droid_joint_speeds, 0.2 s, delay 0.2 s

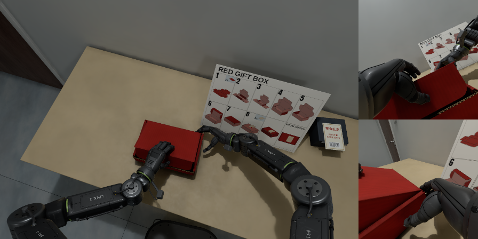R joints 71 19 -121 58 12 26 124, 546 17 60, -37 65 -67, 87 50 0, 72, tips 13 -3 105, 17 83 105, 3 82 105, -11 82 103, -23 82 89. L joints 12 56 -58 126 -36 -42 103, 443 128 134, 49 -39 -78, -84 2 -54, 51, tips 12 -7 105, 18 -71 106, 3 -71 105, -11 -71 102, -23 -72 92. Torso joints 788. Base. Camera 220 43 1027, 38 8 -92, 21 -98 0

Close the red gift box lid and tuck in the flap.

[0.01, 0.02, 0.00, 0.05, 0.00, -0.03, -0.01, 0.13, 0.000, 0.000, 0.000, 0.000, 0.000, 0.000, 0.000, 0.000, 0.000, 0.000, 0.000, 0.000, 0.000, 0.000, 0.000, 0.04, -0.02, 0.00, -0.02, 0.04, 0.01, -0.03, 0.55, 0.000, 0.000, 0.000, 0.000, 0.000, 0.000, 0.000, 0.000, 0.000, 0.000, 0.000, 0.000, 0.000, 0.000, 0.000, 0.000, 0.000, 0.000, 0.00]
